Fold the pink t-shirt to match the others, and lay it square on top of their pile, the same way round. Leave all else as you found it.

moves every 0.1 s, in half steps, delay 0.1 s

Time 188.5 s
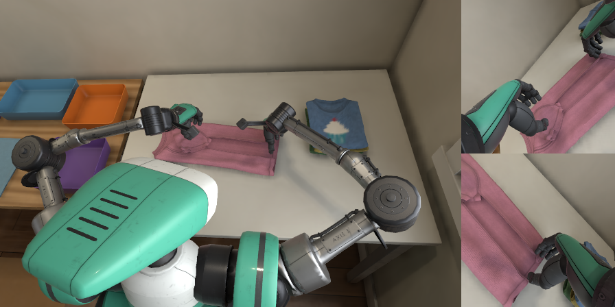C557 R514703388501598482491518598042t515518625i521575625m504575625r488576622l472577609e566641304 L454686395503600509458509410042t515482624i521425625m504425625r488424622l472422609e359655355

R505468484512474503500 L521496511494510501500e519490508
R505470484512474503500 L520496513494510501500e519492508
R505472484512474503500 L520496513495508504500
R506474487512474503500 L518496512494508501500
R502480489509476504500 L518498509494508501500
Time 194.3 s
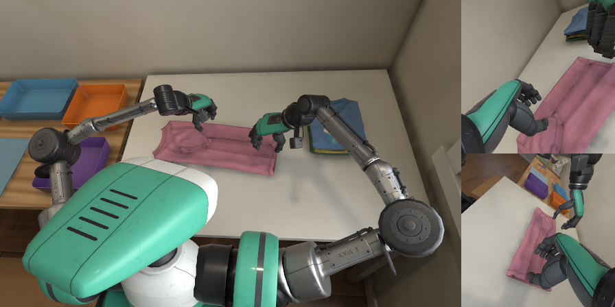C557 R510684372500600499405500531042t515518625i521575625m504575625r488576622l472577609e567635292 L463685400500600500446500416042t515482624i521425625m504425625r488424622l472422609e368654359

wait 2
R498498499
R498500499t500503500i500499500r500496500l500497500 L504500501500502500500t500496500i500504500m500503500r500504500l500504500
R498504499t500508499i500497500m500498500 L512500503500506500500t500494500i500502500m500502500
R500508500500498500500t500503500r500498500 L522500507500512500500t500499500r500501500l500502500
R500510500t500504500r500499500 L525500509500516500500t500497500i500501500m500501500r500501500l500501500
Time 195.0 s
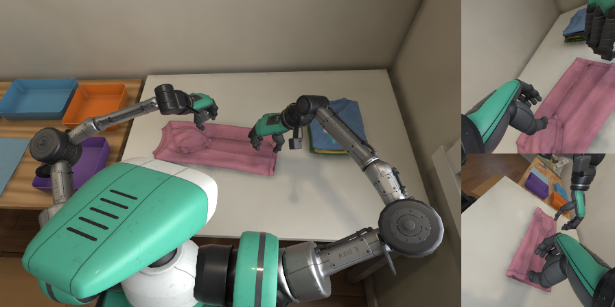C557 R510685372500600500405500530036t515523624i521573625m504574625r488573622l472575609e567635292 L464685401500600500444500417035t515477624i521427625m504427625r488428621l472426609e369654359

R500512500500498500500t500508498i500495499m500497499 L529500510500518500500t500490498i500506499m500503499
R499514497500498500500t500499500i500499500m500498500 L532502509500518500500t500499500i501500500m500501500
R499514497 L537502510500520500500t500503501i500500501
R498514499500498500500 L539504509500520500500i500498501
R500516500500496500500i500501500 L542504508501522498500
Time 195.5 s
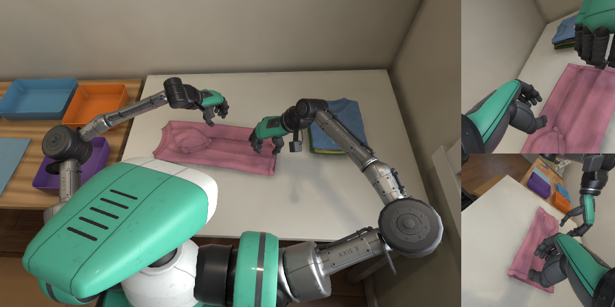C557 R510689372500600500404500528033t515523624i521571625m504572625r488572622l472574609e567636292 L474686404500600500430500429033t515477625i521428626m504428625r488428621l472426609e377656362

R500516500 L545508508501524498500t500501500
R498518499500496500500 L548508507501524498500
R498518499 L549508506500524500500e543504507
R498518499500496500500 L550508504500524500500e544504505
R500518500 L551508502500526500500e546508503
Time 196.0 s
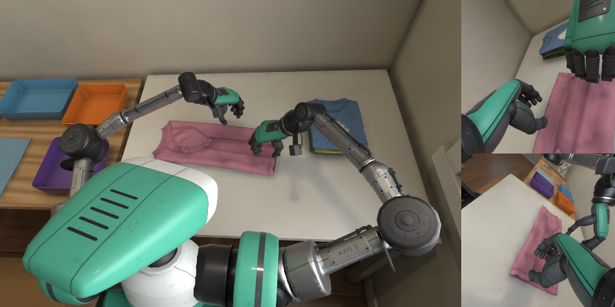C557 R509694372500600500403500525034t515522624i521571625m504572625r488572622l472574609e568637294 L486688406500600500416500446034t515478625i521428626m504428625r488428621l472426609e387657364

R498518499502496501500 L552510498500526500500e548512503
R498518499 L553510496501526498500e549510501
R498516499500496500500 L555512493501524498500
R501516498 L558514492500524500500
R499516497500498500500 L559518493500524500500
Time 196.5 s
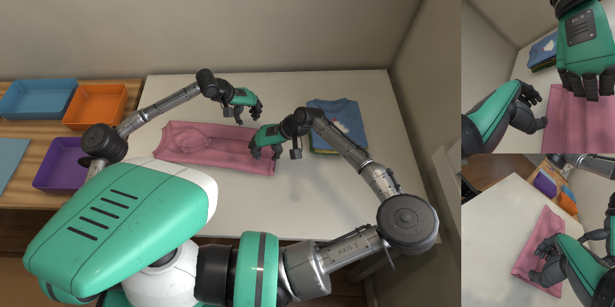C557 R509698372500600500403500522034t515522624i521571625m504572625r488572622l472574609e568638295 L499692405500600500406500466034t515478625i521428626m504428625r488428621l472426609e401660364

R498516499500498500500 L559518493501522498500
R498516499500496500500 L553520492501522498500e555506488
R498514499 L546522492500520500500e552498486
R500512500500498500500 L538524496500518500500e546496485
R500512500500498500500 L531528496501514498500e534498489
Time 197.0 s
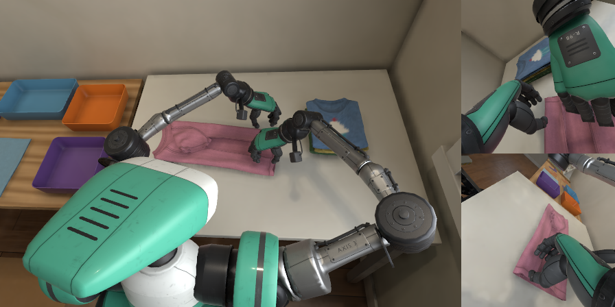C557 R509702372500600500402500520034t515522624i521571625m504572625r488572622l472574609e568640296 L512697403500600499401500484034t515478625i521428626m504428625r488428621l472426609e416661361

R500510500 L523532498501510498500e523502491
R498510499500498500500 L515536495
R498508499 L510528495500504500500
L504514498
hold
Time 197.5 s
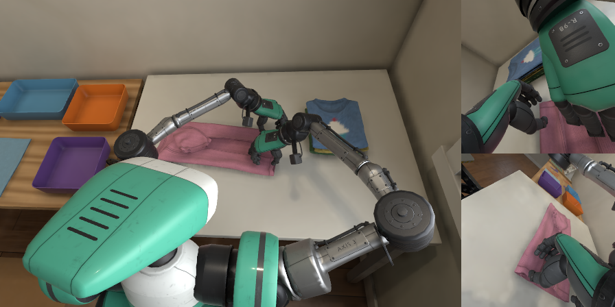C557 R509705372500600499402500519034t515522624i521571625m504572625r488572622l472574609e568640297 L516704403500600500401500490034t515478625i521428626m504428625r488428621l472426609e420663360

L500498500
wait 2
L500500500
R498506499 L497506501
R496514499 L497514501
R496522499 L496522502
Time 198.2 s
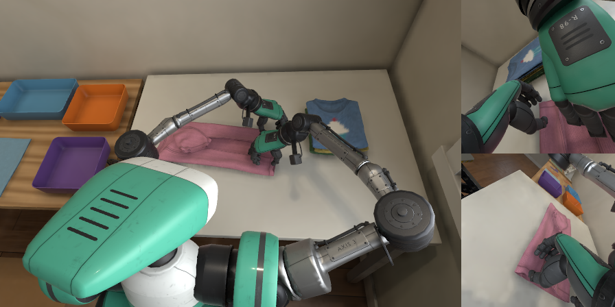C557 R509706372500600499402500519034t515522624i521571625m504572625r488572622l472574609e568640297 L516706403500600500401500489034t515478625i521428626m504428625r488428621l472426609e420664360

R494524501 L495524504
R494522498 L493524503
R494518498 L496520502
R497514498 L497514501
R500510500 L500508500
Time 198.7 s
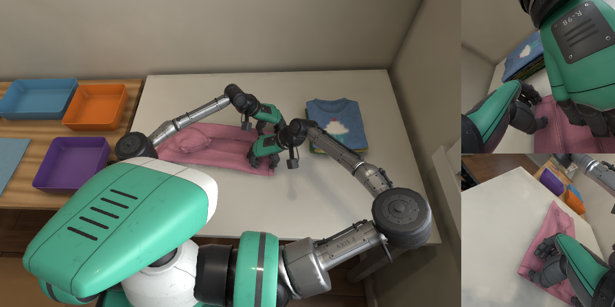C557 R507711372500600499402500519034t515522624i521571625m504572625r488572622l472574609e568641299 L515711403500600500401500490034t515478625i521428626m504428625r488428621l472426609e419667361

R500508500 L500506500
R500506500 L500506500
L500506500
L500508500
L500508500
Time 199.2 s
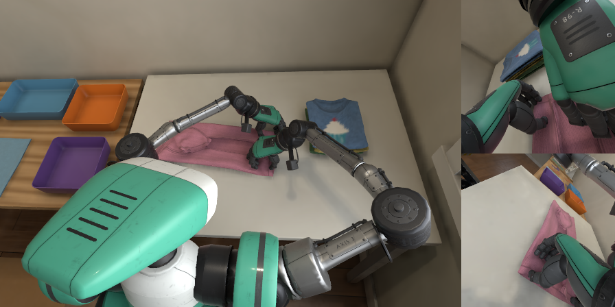C557 R507711372500600500402500519034t515522624i521571625m504571625r488572622l472574609e568641299 L515712403501600500401501489034t515478625i521428625m504428625r488428621l472426609e419668361

hold
hold
R499506502t500505500i500496500m500495500r500495500l500494500 L498506499t500495500i500505500m500505500r500505500l500505500
R494504501 L496506499
R492504502t500505500i500495500m500495500r500495500l500495500 L491506499t500495500i500505500m500505500r500505500l500505500
R492504502t500505500i500496500m500495500r500495500l501495500 L490506501t500495500i500506500m500505500r500505500l500505500
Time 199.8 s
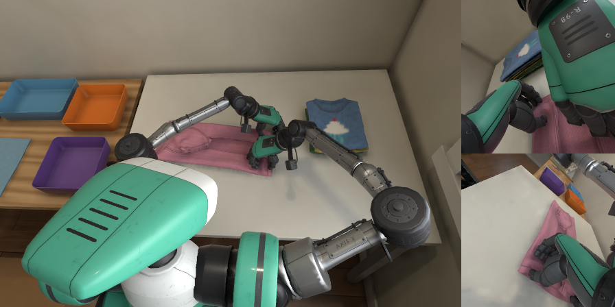C557 R506711372500600500402500519026t515525625i521567625m504566625r488567622l472569609e567641300 L514712403501600500401501489026t515474625i521432625m504433625r488433621l472431609e418668361

R492504502t500505500i500496500m500495500r500495500l501495500 L490506501t500495500m500505500r500505500l500505500
R490504501t500505500i500496500m500495500r500495500l500495500 L490506501t500496500i500506500m500505500r500505500l500505500
R489504502t500505500i500496500m500495500r500495500l500496500 L490506501t500495500i500506500m500505500r500505500l500505500
R489504502t500506499i500496500m500495500r500495500l500496500 L488506500t500495500i500506500m500505500r500505500l500505500
R491504503t500506499i500496500m500495500r500495500l500495500 L488506500t500495500i500506500m500505500r500505500l500505500
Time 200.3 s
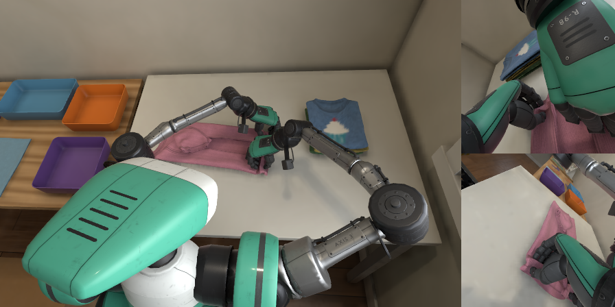C557 R504711372500600500402500519015t515530625i521560625m504559625r488560622l472562609e567640301 L513712403501600500401501489012t515467625i521440626m504440625r488441622l472439609e416668362

R491504503t500506499i500496500m500495500r500495500l500495500 L490506501t500495500i500506500m500505500r500505500l500505500
R492504502i500496500m500495500r500495500l500495500 L493506500t500495500i500507500m500505500r500505500l500505500
Rt501505500i500496500m500495500r500495500l500495500 Lt500493500i500508499m500506500r500505500l501505500
Rt501501500i500496500m500495500r500495500l500495500 Lt501492499i500509497m500507499r500505500l501505500
Ri500496500m500494499r500495500l500495500 Lt501495499i500505499m500507499r500505500l500505500
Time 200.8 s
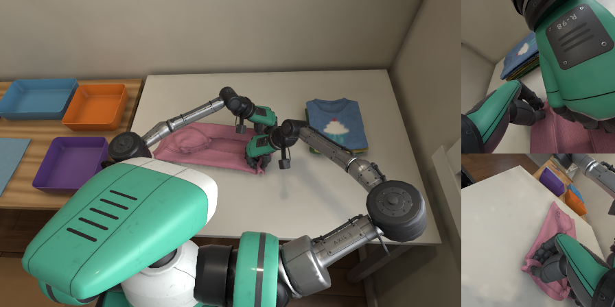C557 R502711373500600500402500519006t514532625i521554625m504552626r488551622l472553609e566640302 L511712403501600500401501489003t514464626i521446627m504446627r488449622l473447609e413668362

Ri500495500m500494499r500496500l500496500 L496508502t501488497i499508498m500504498
Ri500495499 L496506502t503476491i498514495m501506496l500502500
Rt501505499i500497499m500498499 Lt504466485i498520492m501509495
Rt502517496i499494498m501496498 Lt505463483i498521491m501511494
Rt503527490i499489495m501493496
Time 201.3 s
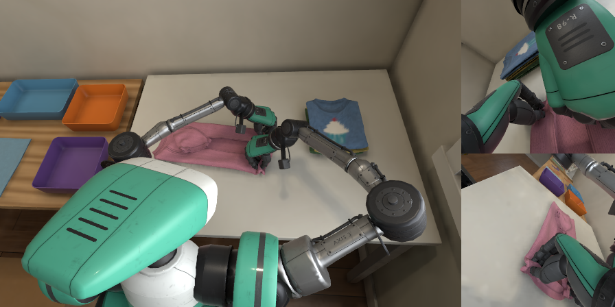C557 R502711373500600500402500519003t514532625i521550626m504549626r488547622l472549609e566640302 L511712403501600500401501489001t514463626i521448626m504446626r488452622l472451609e413668362

Rt504534485i499484492m501491495 Li498520491
Rm501490495
Rt504532486
Ri501483493
hold
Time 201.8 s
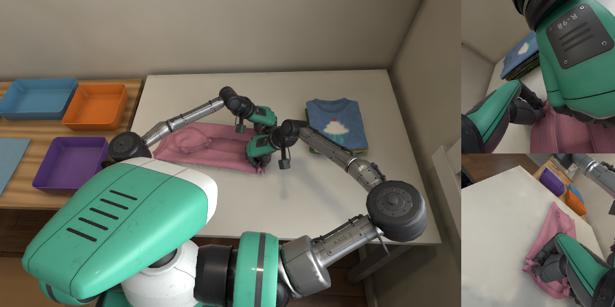C557 R502711373500600500402500519001t514535624i519551625m504550626r488547622l472549609e566640302 L511712403501600500401501489001t515463626i522447626m504446626r488452622l472451609e413668362

R499502502 L497502501
R496494502t504532486m500489494 L493494503
R492486502 L489486502
R489478502t504533485i496483492m502488494 L486478503501502498500
R486472503501500498500m503490495 L484472502
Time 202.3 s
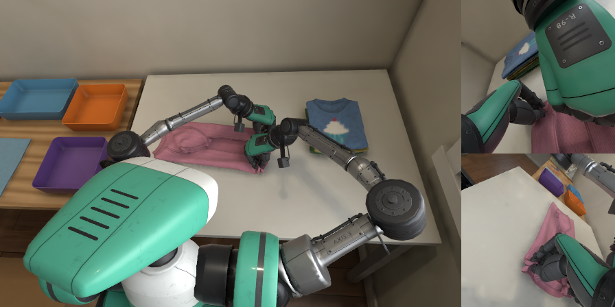C557 R501710373500600500402500519000t515536624i523550626m502549626r488547622l472549609e566639302 L510711403500600500401500489001t515462626i522447626m504446626r488452622l472451609e412667363

R483470503499500497500t504532486 L483470501501502498500
R482470502499500497500 L481468504501504498500
R481470504499500497500 L478470505499506497500
R478470505t504531486 L474468507499506497500
R472470506499500497500e488490514 L473468504499506497500
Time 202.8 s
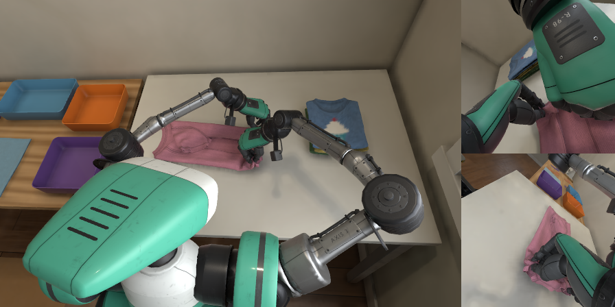C557 R497702374502600500402502519000t515537624i521551626m502549626r488547622l472549609e562634304 L504702404503600500400503493001t515462626i522447626m504446626r488453622l472451609e407665364

R471470505e490494515 L471468505501506496500
R471470505499500497500e489496517 L470470506499508494500
R472470506499500497500e489496517 L467472507499508494500
R470472506499500497500e490500520 L467472507499508494500
R470474506499498497500e489500521 L467472507499508494500
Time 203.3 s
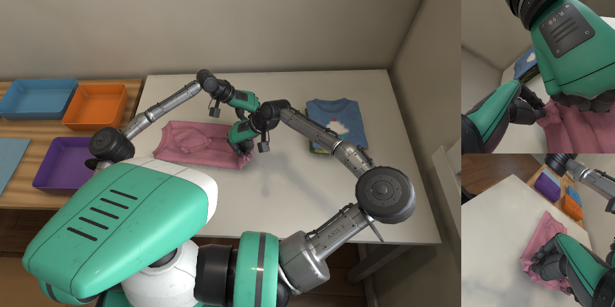C557 R490695376505600499402505519000t515537624i521551626m502549626r488547622l472549609e560633307 L497695406507600500400507499001t515462626i522447626m504446626r488453622l472451609e401664365

R471476505499498497500e486498522 L468476505499508494500
R471476507499498497500e484496521 L470476506499508494500
R471478507499500497500e486498522 L470478506501508496500
R472482506499500497500e486500522 L472480506501506496500
R473482504499500497500e488500518 L472480506499506494500
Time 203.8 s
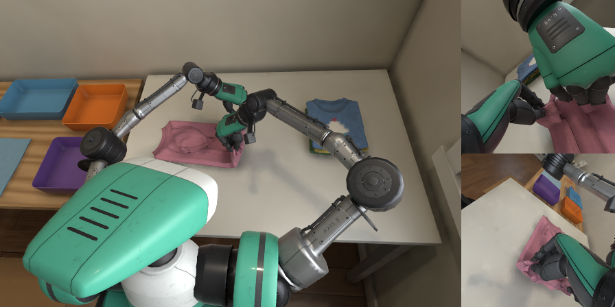C557 R482688378508600498402508518000t515537624i521551626m502549626r488547622l472549609e556632313 L489688408512599500401512506000t515462626i522447626m504446626r488453622l472451609e394664365

R477486502499498497500e488502518 L473486504498506496500
R481486504e489502517 L478486505499506497500
R486490503501500498500e492502512 L484490502499504497500
R493496500
hold
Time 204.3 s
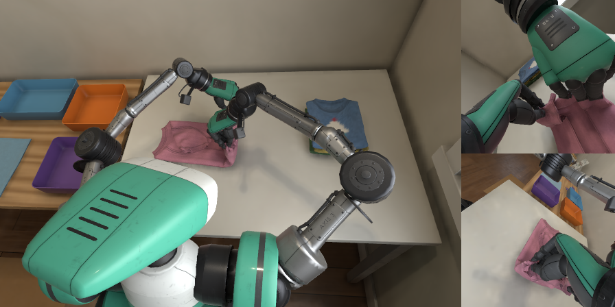C557 R478686378510600498402510517000t515537624i521551626m502549626r488547622l472549609e554633316 L484686409515599498402515510000t515462626i522447626m504446626r488453622l472451609e391664365

L500500500
hold
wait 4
B500502500
B500503500
B500504500
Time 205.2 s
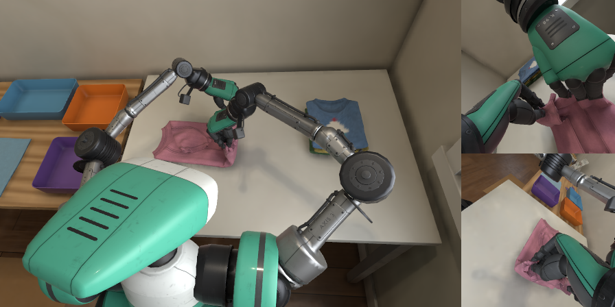C557 R478686378509600498402510517000t515537624i521551626m502549626r488547622l472549609e554633317 L484686409515599498402515510000t515462626i522447626m504446626r488453622l472451609e391664365

B500505500
B500506500
B500507500
B500507500
B500509500
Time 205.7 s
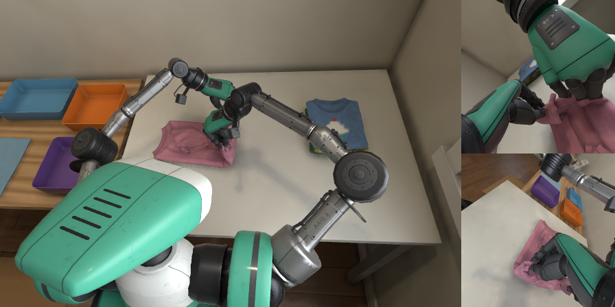C557 R475686379510600498402510517000t515537624i521551626m502549626r488547622l472549609e551633317 L481686409515599498402515510000t515462626i522447626m504446626r488453622l472451609e388664365

B500509500
B500510500
B500510500
B500511500
B500511500
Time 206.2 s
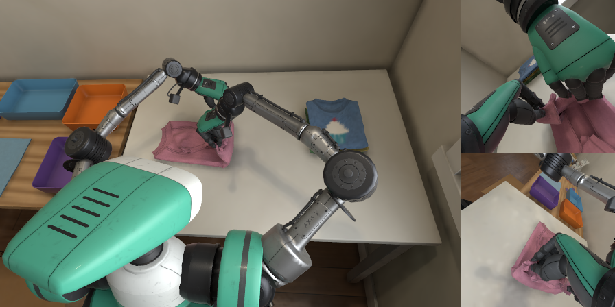C557 R470686379510600498402510517000t515537624i521551626m502549626r488547622l472549609e547633318 L476686410515599498402515510000t515462626i522447626m504446626r488453622l472451609e383664366

B500512500
B500512500
B500512500
B500511500
B500511500
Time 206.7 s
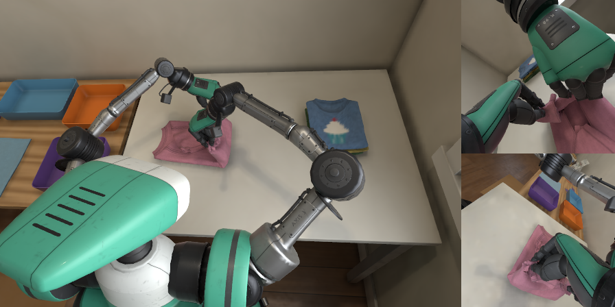C557 R464686380510600498402510517000t515537624i521551626m502549626r488547622l472549609e541633318 L470686411515599498402515510000t515462626i522447626m504446626r488453622l472451609e378664367

B500510500
B500510500
B500510500
B500510500
B500508500
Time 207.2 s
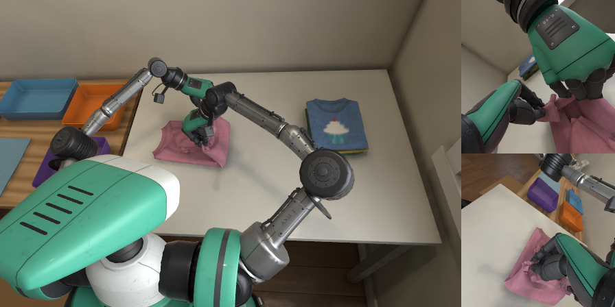C557 R459686381510600498402510517000t515537624i521551626m502549626r488547622l472549609e536633319 L465686411515599498402515510000t515462626i522447626m504446626r488453622l472451609e372664367

B500507500
B500506500
B500506500
B500505500
hold
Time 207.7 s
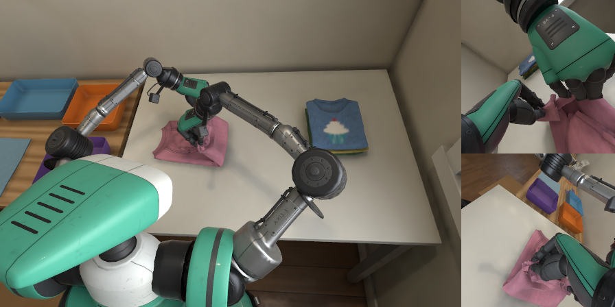C557 R455686381510600498402510517000t515537624i521551626m502549626r488547622l472549609e531633320 L462686412515599498402515510000t515462626i522447626m504446626r488453622l472451609e368664368

B500502500
hold
hold
hold
hold
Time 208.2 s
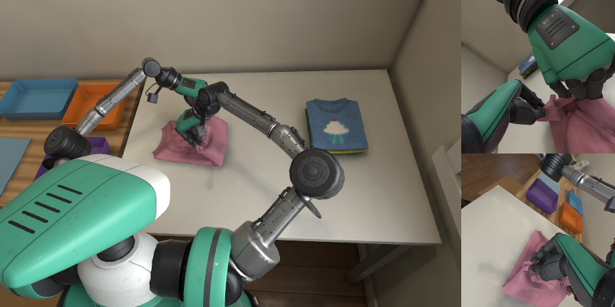C557 R455686381510600498402510517000t515537624i521551626m502549626r488547622l472549609e531633320 L461686412515599498402515510000t515462626i522447626m504446626r488453622l472451609e368664368

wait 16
R493500500 L492500502501502498500
R486500503500502500500e496506509 L485500505499504497500
R478500505501504503500e496510514 L478500505499506494500
R478500505e496510514 L477500506499506494500
R475502505501504503500e491502513 L474502507499506494500
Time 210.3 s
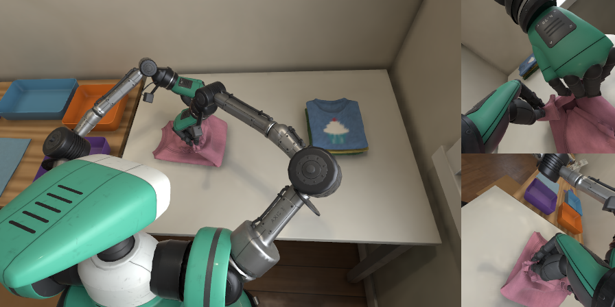C557 R451686382508600498402509519000t515537624i521551626m502549626r488547622l472549609e530634322 L458686413518598497403518513000t515462626i522447626m504446626r488453622l472451609e365666368

R473504504501504503500 L471502507499506494500
R471504505501504503500 L468504508499508494500
R470504506501504503500 L468506508499508494500
R468506508502504504500e487504516 L468506508498508492500
R470508506502506504500e492516519 L468506508498508492500
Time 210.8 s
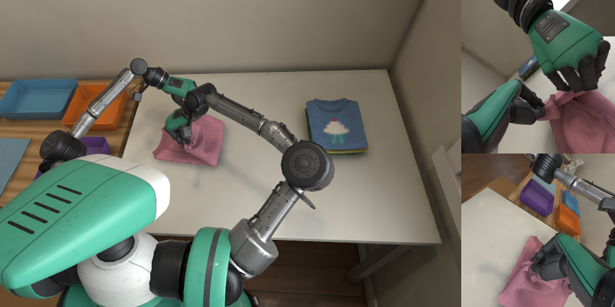C557 R444687384506600499403506522000t514537624i521551626m502549626r488547622l472549609e527634325 L450687415523597495405524519000t515462626i522447627m504446626r488453622l472451609e361669368

R470508506501506506500 L468508508498508492500
R470508506501506506500 L468508508499508494500
R470512506503504507500 L466512509497508493500
R468516505503504507500 L466516509497508493500
R470520506503506507500 L467518510498506492500
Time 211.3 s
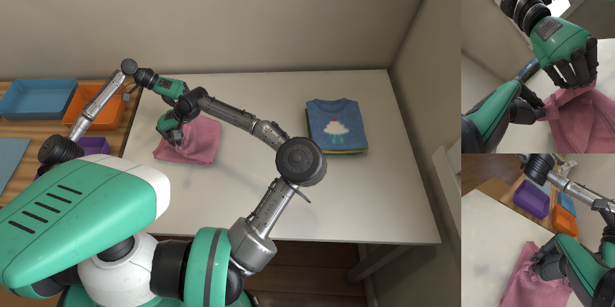C557 R436690386501600500404501527000t514537624i521551626m502549626r488547622l472549609e524636329 L442690417529595492408530525000t515462626i522447627m504446626r488453622l472451609e358673367

R472520506501506506500 L468522508498506492500
R473520504501506506500e493514514 L471522507497506493500
R475520505503504507500e495518516 L474520507497508493500
R477522506502504504500e493520517 L477520506499506494500
R480520506502504504500e497524515 L480520506499506494500
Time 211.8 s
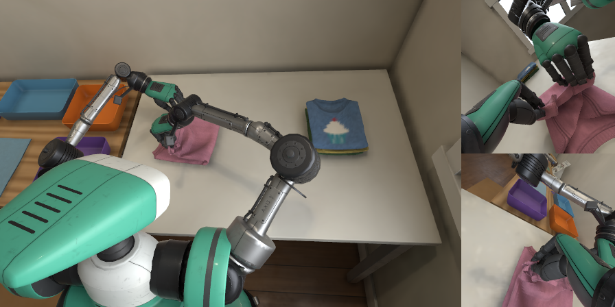C557 R429696387497600501405496531000t514537624i521551626m502549626r488547622l472549609e522639333 L435695419535593489412537529000t515462625i522447627m504446626r488453622l472451609e355677366

R480524501e499538521 L480524506498504496500e494510498
R482524502e501550520 L481524507496504495500e497508498
R483520503500502500500e501552520 L484518506499504494500
R487520501e502558518 L486520503499504494500
R488518500502502501500e503566517 L489518502
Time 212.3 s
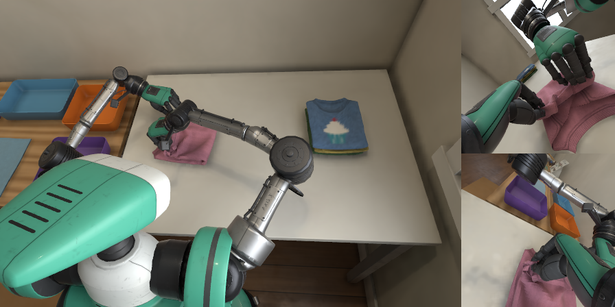C557 R425701388496600501406496533000t514537624i521551626m502549626r488547622l472549609e522650338 L431701420539591486414541532000t516461625i522447627m504446626r488453622l472451609e355679366

R492516502501502503500e503572514 L491516503499502497500
R496510502e502550508 L494508501
R499502502500502500500e501520503
L499500497
hold
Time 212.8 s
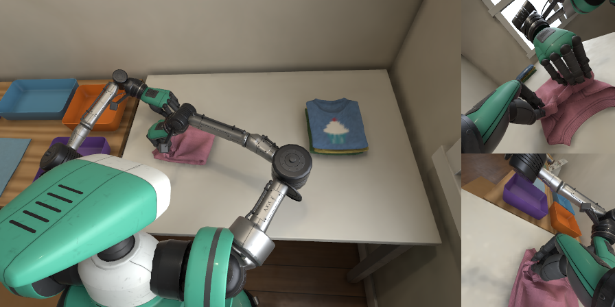C557 R423703389495600502406495534000t514537624i521551626m502549626r488547622l472549609e522660340 L430703420540591485415542532000t516461625i522446627m504446626r488453622l472451609e355681365

hold
Rt504527489i498485494m503493496r499503500l500503501 Lt503471487i498517493m500508496r499497500l499497501
Rt502507496i500502499m501507499r498512502l497512502e501492498 L500498500499500502500t501492496i499498500m499494499r499486502l497489502
R498498499502498501500t501484500i502519501m501526501r499524501l498526501 L500498500501500503500t499516499i499481500m500480500r499476501l499472501
Rt501475501i503528500m501524500r500525500l500525500e499486497 L498498499501498503500t499526500i498478499m500477500r500476500l501471499
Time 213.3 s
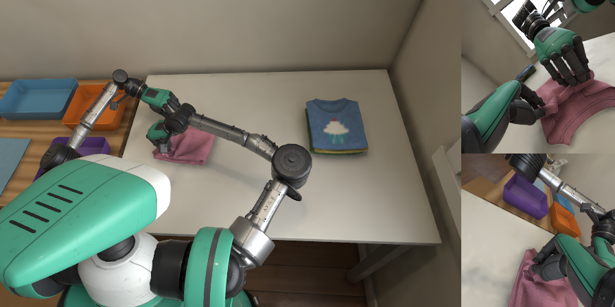C557 R423703389495600502406494534007t515536623i520556627m503559626r486560623l469563611e522659340 L430703420539591485415541532008t516462624i522441627m504438626r487439623l469437611e355680366

R500500500499498502500t501475501i502526498m501522499 L497498501501498503500t499527500i499478498m500483499r501485499
R500498500t500488500i500514498r501509499l502509499e499484497 L497498501501498503500t500514500m500491499r501491499l502492498
R500502500501498503500i500504499m500505499r501506499l502506499e502486497 L498500499502498504500t500504499i500495499m500497499r501494499
R500498500e499482497 L498498499502498504500
Re498488499 L498496499502498504500
